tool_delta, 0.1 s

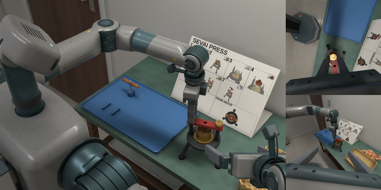R 203 713 613, -17 58 80, 98 17 9, 128. L 142 939 978, 0 100 0, 32 0 95, 29. Base. Camera 1133, -3 65 76, 100 4 0

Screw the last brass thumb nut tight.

R500500500 L501500500500500500515 B500500500
